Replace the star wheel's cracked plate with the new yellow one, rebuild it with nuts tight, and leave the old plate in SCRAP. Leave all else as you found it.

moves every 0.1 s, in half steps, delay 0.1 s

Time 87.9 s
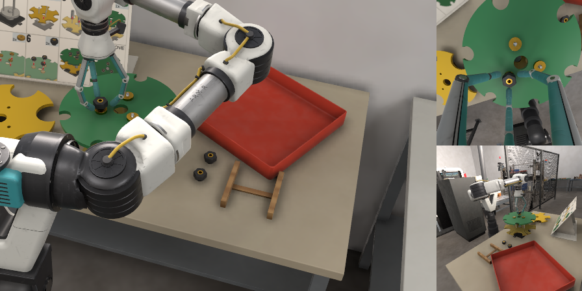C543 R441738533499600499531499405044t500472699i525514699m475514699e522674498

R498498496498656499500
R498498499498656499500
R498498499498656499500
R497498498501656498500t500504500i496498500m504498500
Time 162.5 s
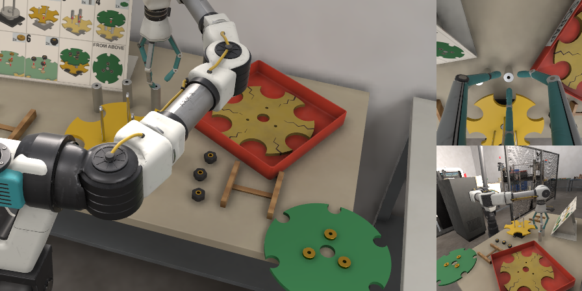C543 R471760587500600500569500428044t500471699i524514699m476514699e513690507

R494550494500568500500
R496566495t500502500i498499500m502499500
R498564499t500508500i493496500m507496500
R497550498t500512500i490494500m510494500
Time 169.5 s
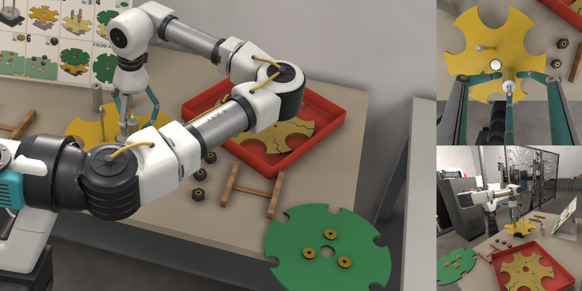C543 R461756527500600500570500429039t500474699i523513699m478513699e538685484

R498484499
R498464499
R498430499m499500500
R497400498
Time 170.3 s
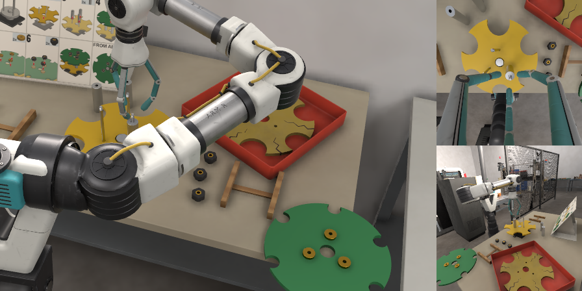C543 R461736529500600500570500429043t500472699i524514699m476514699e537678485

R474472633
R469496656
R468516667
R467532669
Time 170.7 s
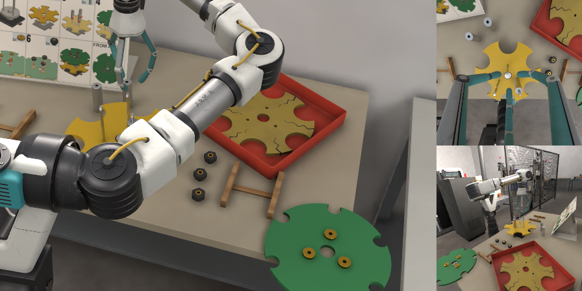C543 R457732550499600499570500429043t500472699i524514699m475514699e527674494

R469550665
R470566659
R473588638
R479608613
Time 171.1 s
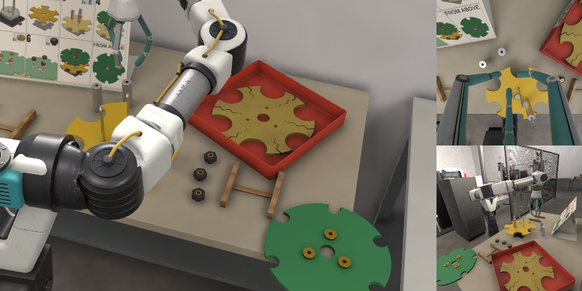C543 R452740577499600498570499429043t500472699i524514699m475514699e510678508

R487610576504500498500
R493594543
R497564517
hold
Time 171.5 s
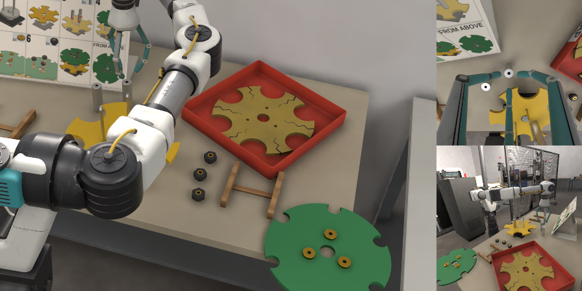C543 R450756589500600499570499429043t500472699i524514699m475514699e498686514

hold
hold
hold
hold
R497514498
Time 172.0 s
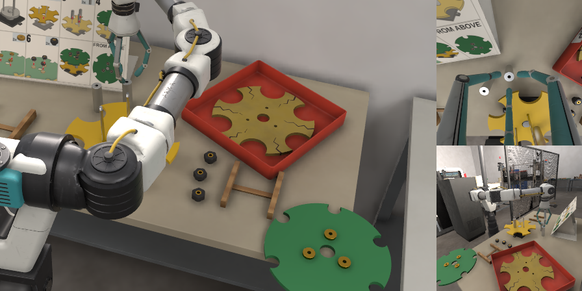C543 R450759590500600500570500429043t500472699i524514699m475514699e498688514

R498532496
R498556496
R498568496t500503500i498499500m502499500
R498564496t500508500i493496500m507496500
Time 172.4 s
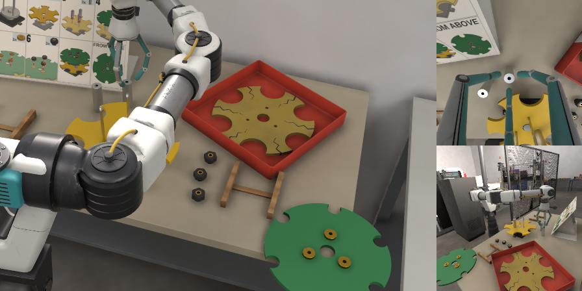C543 R450764590500600500570500429043t500472699i524514699m475514699e498690514

R497548498t500511500i490494500m510494500
R497528498t500503499i496498499m504498499
R497512498502498501500t500508498i490494497m510495497
Rt500513496i484491494m516491494
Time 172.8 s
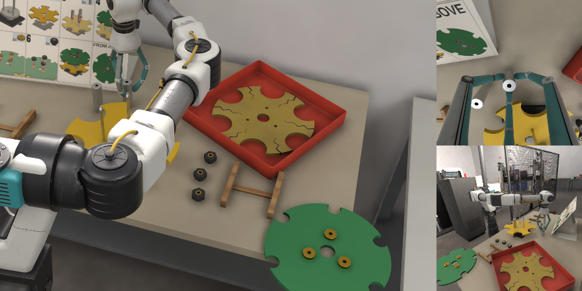C543 R450773589500600500570499429025t500481699i516509699m483509699e498695515

Rt500515495i481489493m518490493
Rt500513496m517489494
hold
hold
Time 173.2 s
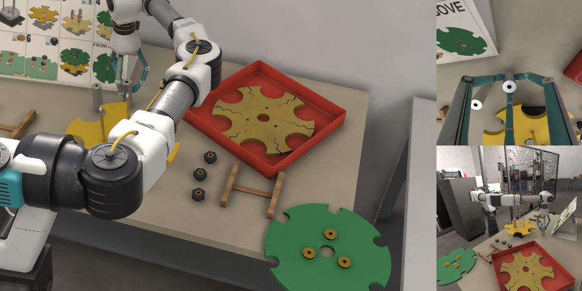C543 R450773589500600500571500430021t500484698i514509698m485509698e499695514

R498478499
R499454495
R500412481e516452493
R502378462
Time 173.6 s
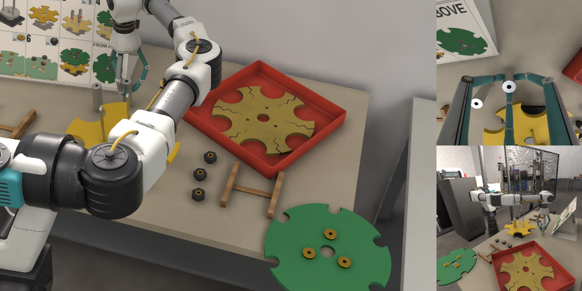C543 R450771589500600500571500430021t500483698i514509698m485509699e499694514

R508358432
R512356407
R514360387498502499500
R515366374i484488494
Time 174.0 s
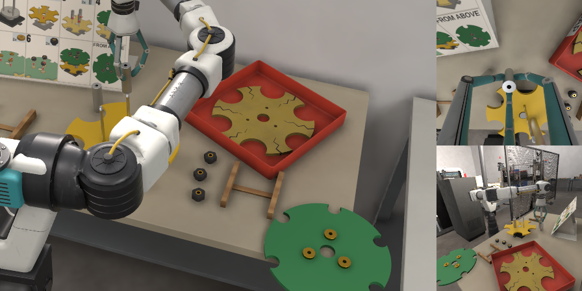C543 R451751581500600501571501430021t500483698i514509698m485509699e506683510

R516374368
R516382368
R516404379
R512432398
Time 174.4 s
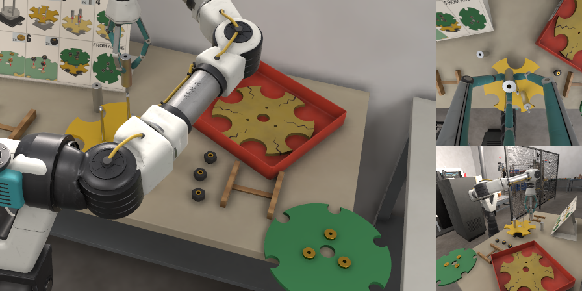C543 R454731561500600501570501429021t500483698i514509699m485509699e518673501

R507472430
R501504459
R498514480
hold
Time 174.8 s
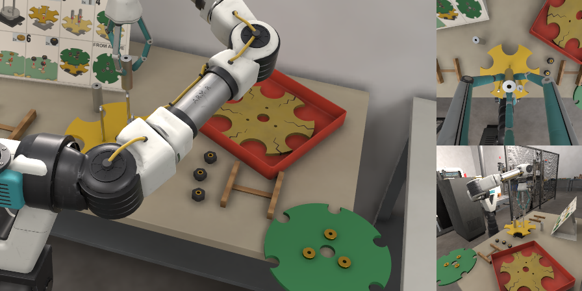C543 R456724548500600501570501429021t500483698i514509699m485509699e525671495

R498502496
hold
hold
hold
R498500499
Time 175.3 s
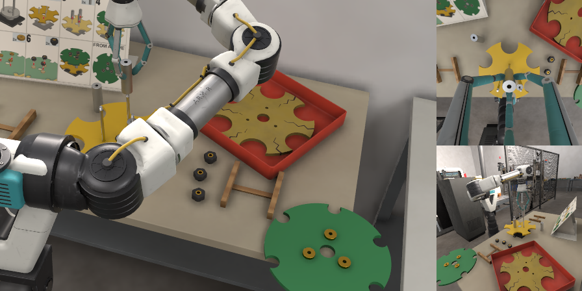C543 R456725547500600500570500429021t500483698i514509699m485509699e525672495

R499504497
R499508497
R499510497
R497512498
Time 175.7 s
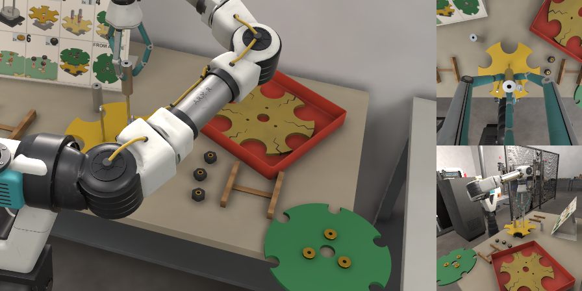C543 R456726547500600500570500429021t500483698i514509699m485509699e525672495

R497512498
R497512498e505500496
R498508499e505500496
R498504499
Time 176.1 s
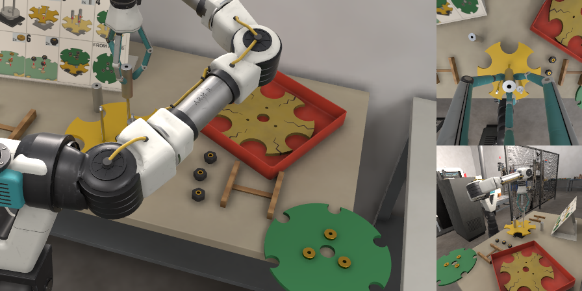C543 R456729547500600500570500429021t500483698i514509699m485509699e526673495

hold
hold
hold
hold
R498516496
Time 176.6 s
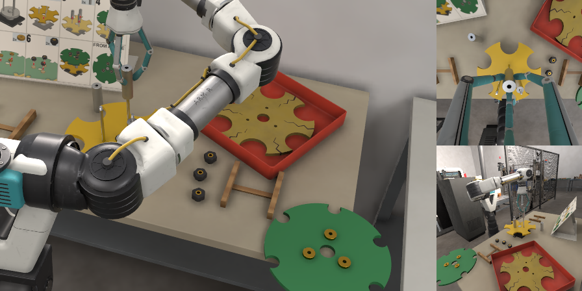C543 R456730547500600500570500429021t500483698i514509699m485509699e526673495

R497538498
R497566498
R497584498
R497596498
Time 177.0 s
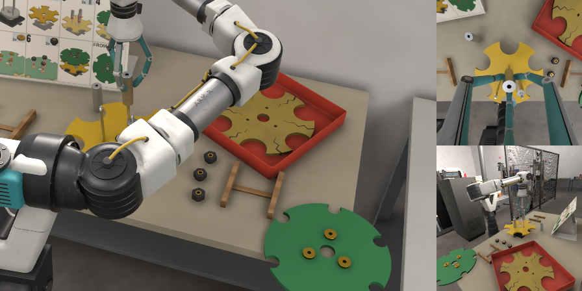C543 R456737547500600500570500429021t500483698i514509699m485509699e526675495

R497596498
R497582498
R497564498
R498540499
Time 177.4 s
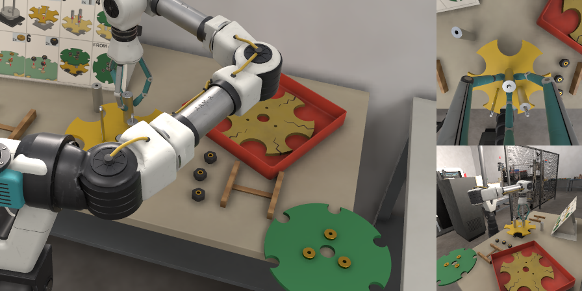C543 R456752547500600500570500429021t500483698i514509699m485509699e527683496

R498522499t500510497i488491495m513492495
Rt500503499i496497499m504497499
R498502496500502500500t500499500i501500500m499500500
Rt500499500i501501500m499501500
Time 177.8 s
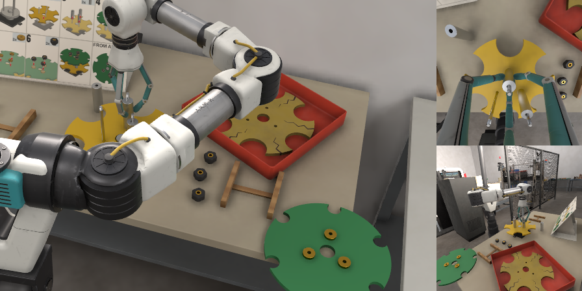C543 R456756547500600500570500429023t500482699i515509699m485509699e528685496

Rt500498500i501501500m499501500
Rt500498500i502501500m498501500
R498498499t500494500i506503500m495503500
Rt500493500i507504500m493504500
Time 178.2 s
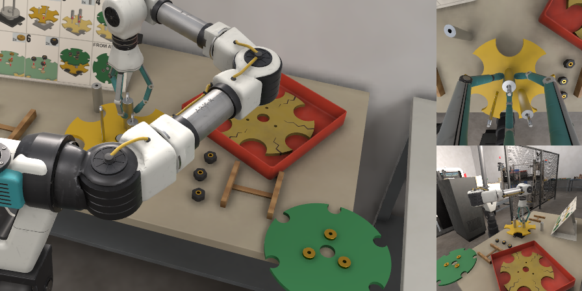C543 R456756547500600500570500428028t500479699i517510699m482510699e528686496

Ri506503500
Rt500497500
R497494498
R497478498t500499501
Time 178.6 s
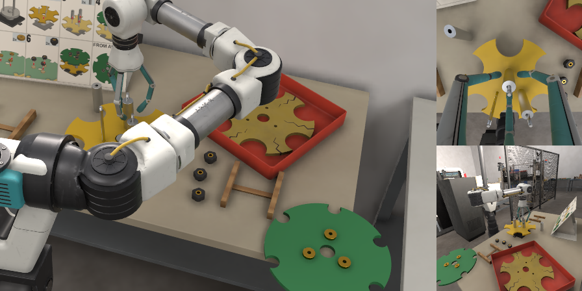C543 R456756547500600500570500428043t500472699i524514699m476514699e528686496

R497458498m499500501
R498426499e501464494
R497400498
R492388505
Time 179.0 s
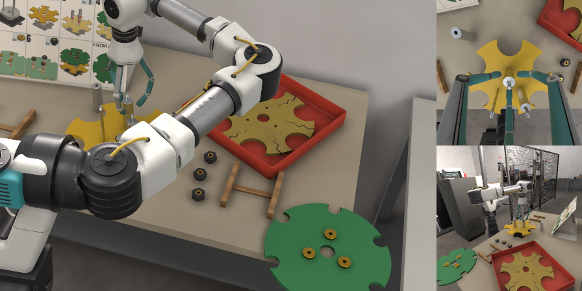C543 R456749547500600500570500428044t500472700i524514699m475514700e528683496

R485396514
R466426541
R446462570
R425502597
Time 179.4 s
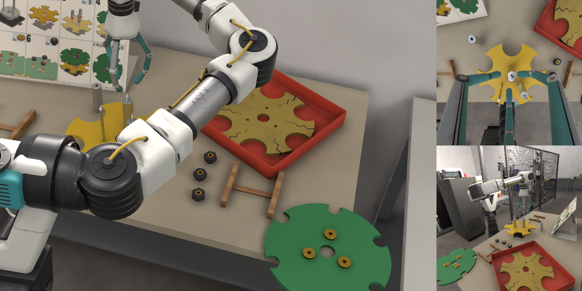C543 R453734551500600500570500428044t500472700i524514699m475514700e524675497

R413534614
R410560619503498499500
R413576618
R421592604
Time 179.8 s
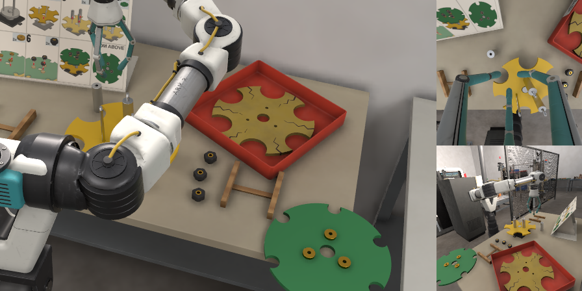C543 R440739569500600499570499429044t500472700i524514699m475514700e507676509

R436602588
R456594558
R476578532
R490548513
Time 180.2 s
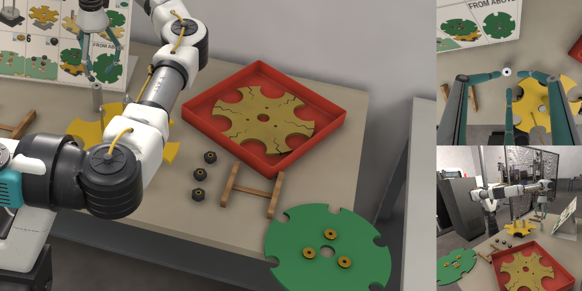C543 R430755583500600499570499429044t500472700i524514699m475514700e491684517

hold
hold
R497502498
hold
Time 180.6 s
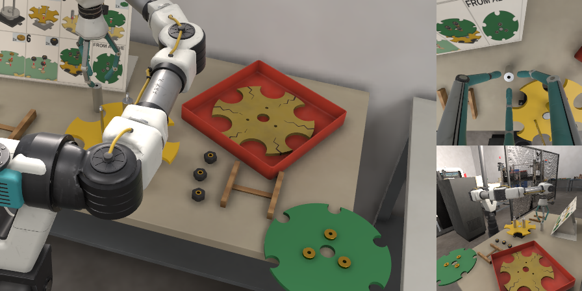C543 R430759584500600500570500429044t500472700i524514699m475514700e489687517

hold
hold
R498512496
R496530495
R496554495
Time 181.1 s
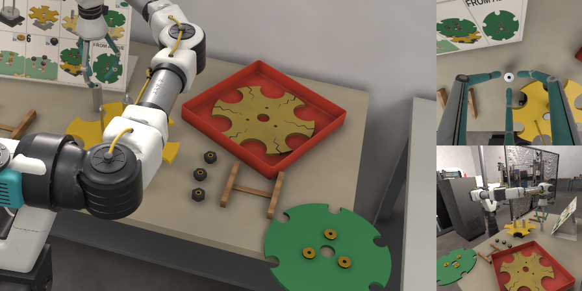C543 R429760584500600500570500429044t500472700i524514699m475514700e490687517

R498568496t500503500i498499500m503498500
R497564498t500509500i493496500m508496500
R498548496t500512500i490494500m510494500
R498526499500500500500t500503499i496498499m505497498
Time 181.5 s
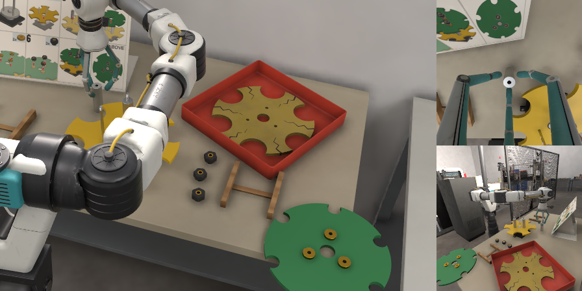C543 R429771583500600500570500429032t500478700i520511699m480511700e490693518

Rt500508497i490494497m511494496
Rt500513495i484491494m517491494
R497500498500498500500t500511497i487493496m514492496
hold
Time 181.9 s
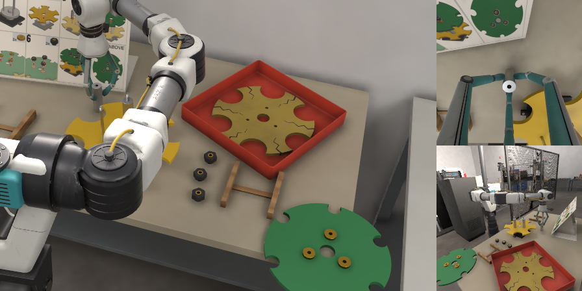C543 R429773583500600500570500429022t500483698i515508698m485509698e489694518

Rt500509498
Rt500510497i486493495m515491494
R499500497t500512497i484492495m517490494
R499490497t500514496i482491494m519489493
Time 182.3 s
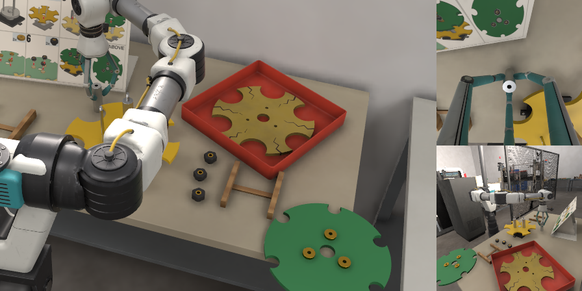C543 R429773583500600500571500430022t500483698i515508698m485509699e489694518

R499474497
R500444488t500513496
R504406474
R509382450
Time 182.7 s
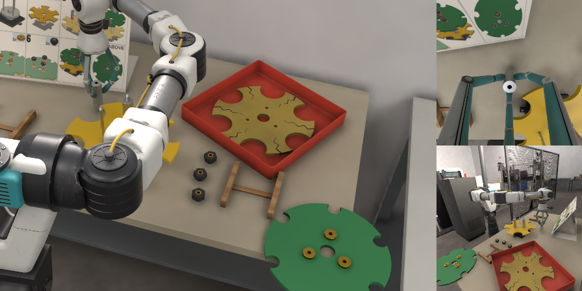C543 R429768583500600500571500429021t500484698i515509699m485509699e490693517

R516370423e557432476
R519372402e570430465
R524378386498502499500
R527384376
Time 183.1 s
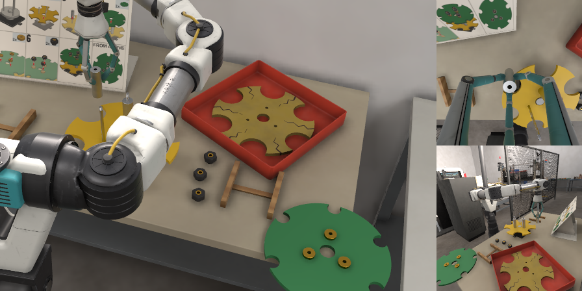C543 R432749571500600501571501430021t500484698i515509699m485509699e499682514

R529390370
R528396368
R527404365
R524418374
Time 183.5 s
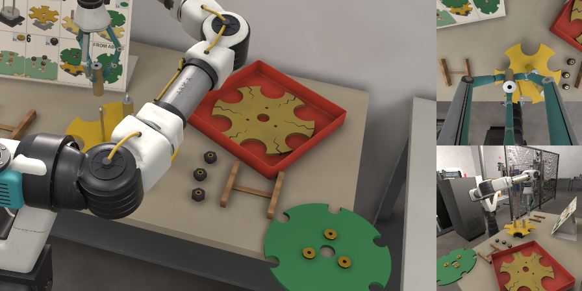C543 R437731551500600501570501429021t500484698i515509699m485509699e511673506

R521442391
R516472419
R509502450
R504514474i482492493m520488492
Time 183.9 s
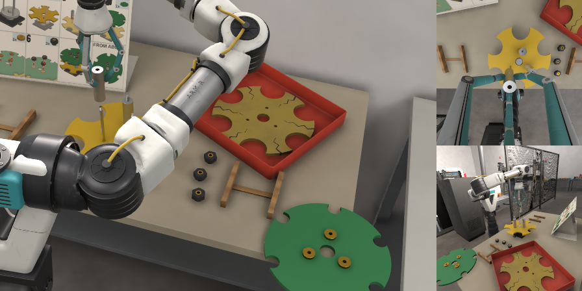C543 R441723534500600501570501429021t500484698i515509699m485509699e519669499

R499514490
hold
hold
hold
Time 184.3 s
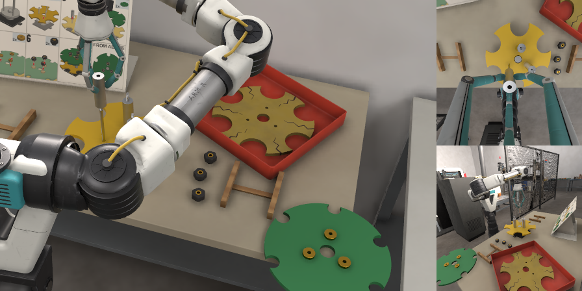C543 R441725532500600500570500429021t500484698i515509699m485509699e521670498

hold
R497498498
R497500498
R497504498
R497508498
R497512498
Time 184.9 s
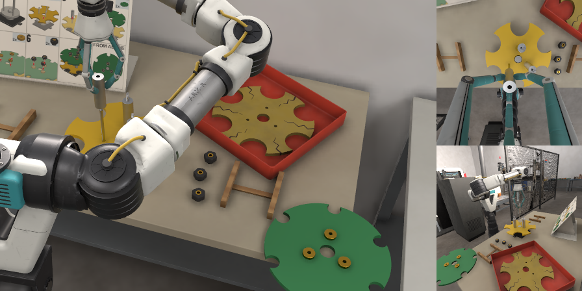C543 R441726532500600500570500429021t500484698i515509699m485509699e521670498

R497512498
R497512498
R497512498
hold
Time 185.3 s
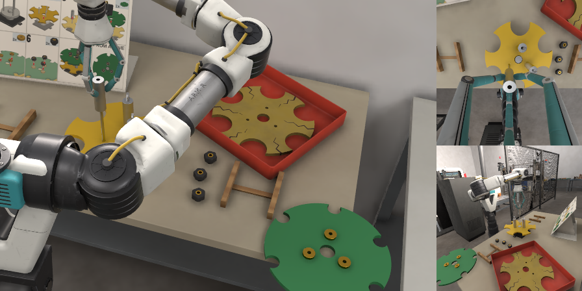C543 R441728532500600500570500429021t500484698i515509699m485509699e521671499

R498504499t500512496i482492493m520490492
hold
hold
hold
R498516496e508504495
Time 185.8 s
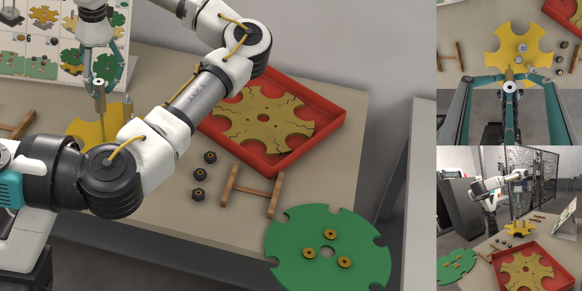C543 R441729533500600500570500429021t500484698i515509699m485509699e521672499

R498538496
R498566496
R497584498
R498596499m521489491
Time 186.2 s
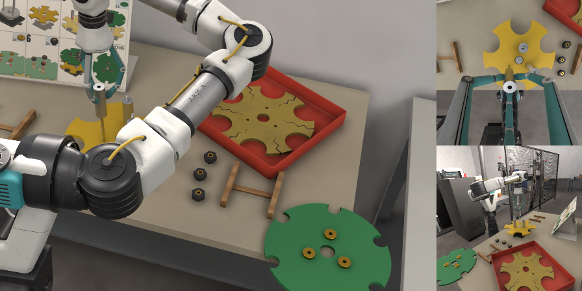C543 R441735532500600500570500429021t500484698i515509699m485509699e522674499

R497598498
R498584496
R498564496
R498540496
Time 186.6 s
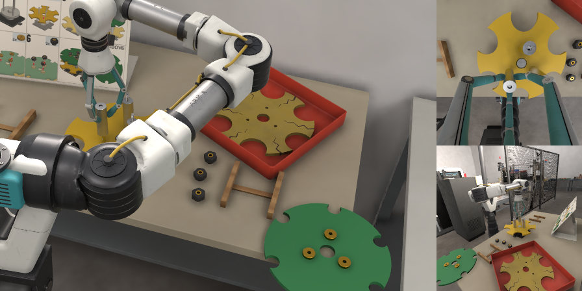C543 R441750533500600499570499429021t500484698i515509699m485509699e523681500

R498522496t500509497i485494495m515492494
Rt500503499i495498498m505497498
R497502498500502500500t500499500i500501500m499500500
Rt500499500i501501500m499501500
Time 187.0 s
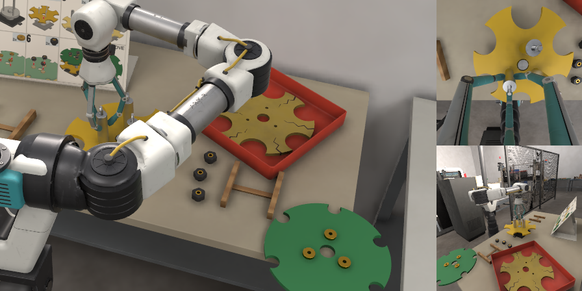C543 R441755532500600500570500429022t500483698i515509699m485509698e523684500

Rt500499500i501501500m498501500
Rt500498500i501501500m498501500
Rt500494500i505503500m495503500
Rt500492501i507504501m493504501
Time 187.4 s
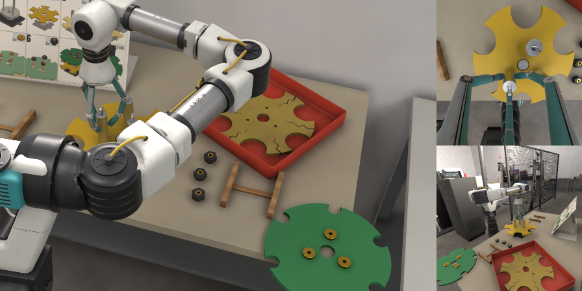C543 R441756532500600499570499428027t500481699i518510699m483510699e523684500

hold
Rt500496501
R499486497
R499468497t500499500m499500500
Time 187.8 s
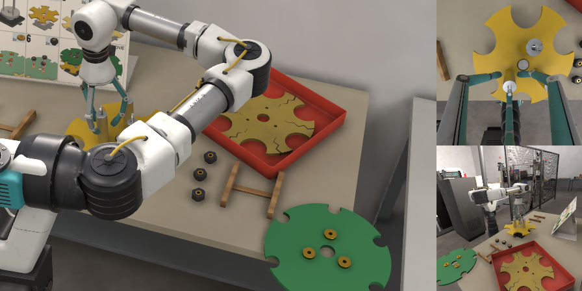C543 R441756532500600499570499428043t500472700i524514700m476514699e523684500

R498438499
R498406499e497452493
R503388495
R513384489500502500500
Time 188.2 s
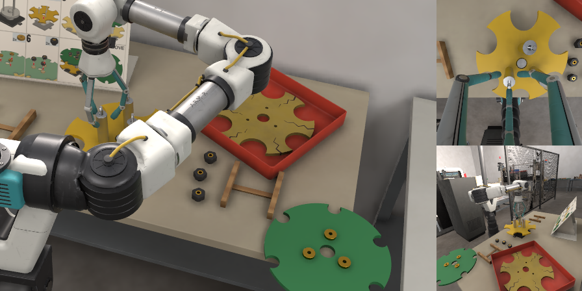C543 R441748532500600500570500428044t500472700i524514700m476514699e523681499

R539400474500506500500
R577426457500510500500
R610456437500514500500
R636484425500516500500e611516377
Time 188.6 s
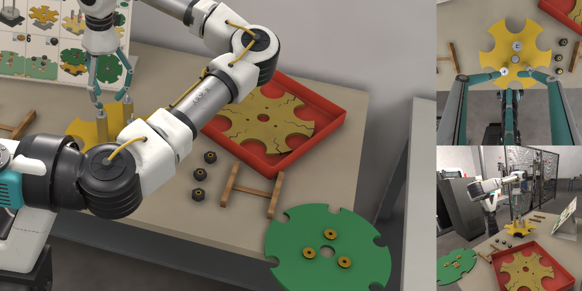C543 R446732529500600500568500426044t500472700i524514700m476514699e527673494

R647510418499518497500e615528362
R648526416499518497500e607540349
R648536416498518499500t500495500i505503500m495503500e596548336
R648540416498518499500t500489500i510506500m490506500
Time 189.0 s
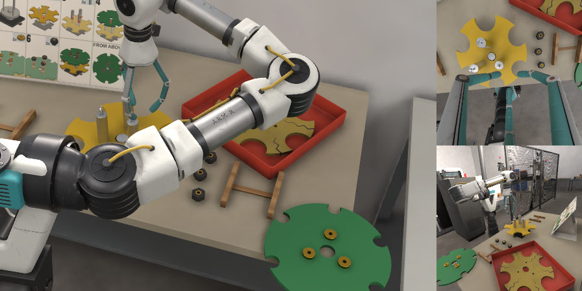C543 R470732517500600501561501420044t500472700i524514700m476514699e544677473

R648542416498518499500t500485500i513508500m487508500
R646544415498518499500t500483500i515508500m486508500
R645546417499518497500t500483500i515509500m485509500
R645546417499518497500t500483500i515509500m485509500
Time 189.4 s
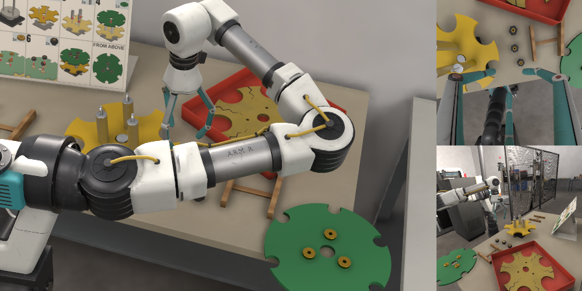C543 R494739504499600500552501415076t500455700i538522700m462522700e557685445

R645550417499518497500t500484500i515509500m485509500
R645550417499518497500t500484500i515508500m485508500
R644554419498518499500t500484500i514508500m485508500
R644556419501518498500e467532345
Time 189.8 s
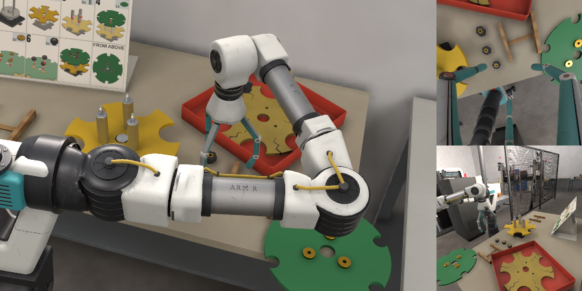C543 R521748490500600500542500409127t500430700i560535700m440535700e558694408

R643560420501518498500e461532362
R642566419501518498500e457530377
R634574424499518497500
R624584430499516497500
